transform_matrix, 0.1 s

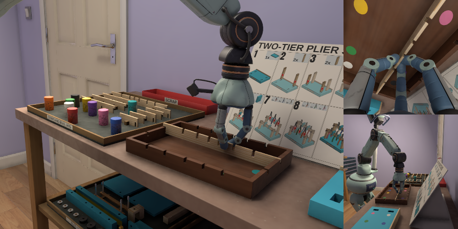R 529 -195 39, -4 0 -100, 93 37 -4, 0, tips 0 -10 147, 5 4 145, -5 4 145. Base. Camera 84 -712 280, 48 84 -26, 87 -49 4
matrix: -0.370 0.928 -0.039 0.529 0.929 0.370 0.002 -0.195 0.016 -0.035 -0.999 0.039; gripper: 0.000; thumb: 0.000 -0.010 0.147; index: 0.005 0.004 0.145; middle: -0.005 0.004 0.145
base: 0.000 0.000 0.000

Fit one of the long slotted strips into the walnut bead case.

matrix: -0.370 0.928 -0.039 0.529 0.929 0.370 0.001 -0.195 0.016 -0.035 -0.999 0.037; gripper: 0.023; thumb: 0.000 0.014 0.131; index: -0.019 -0.012 0.124; middle: 0.019 -0.012 0.124
